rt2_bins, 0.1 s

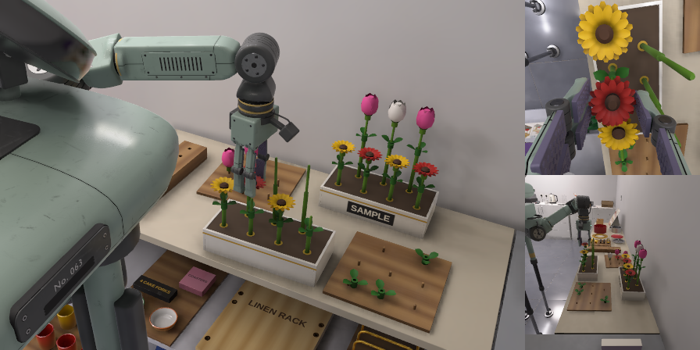R 573 -136 191, -1 0 -100, 98 -20 -1, 44. Base. Camera -278 -447 799, 79 27 -55, 35 -94 4

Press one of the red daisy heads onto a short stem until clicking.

0 128 128 125 128 128 128 165 128 128 128
